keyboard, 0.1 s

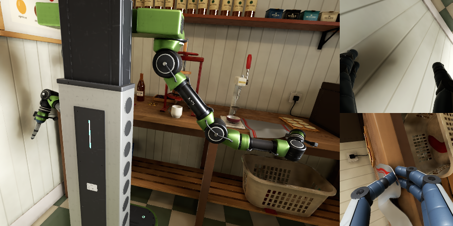R 722 355 867, 56 42 72, -25 91 -33, 0, tips 0 -7 144, 12 6 145, -12 6 145. L -803 484 1018, -58 79 21, 33 46 -82, 126, tips 0 75 145, 12 -74 147, -12 -74 147. Camera 1263, 3 29 96, 100 -10 0

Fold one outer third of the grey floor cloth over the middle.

R> d5 s3 k1
